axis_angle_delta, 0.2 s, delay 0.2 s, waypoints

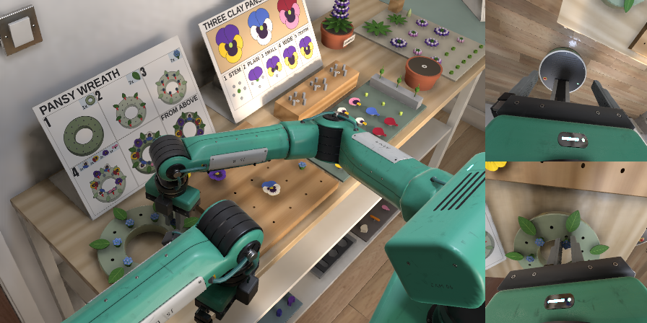R 623 -172 63, 0 1 -100, -100 -7 0, 17. L 359 22 232, -1 0 -100, 0 -100 0, 110. Base. Camera 144 382 1019, 34 -60 -72, -85 -53 4

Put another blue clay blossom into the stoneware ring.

right position: 0.0 0.0 -1.1; gripper: 0.0
left position: 0.0 -0.1 0.0; rotation: -0.09 -0.99 0.09 0.4
base: 0.1 0.0 0.0
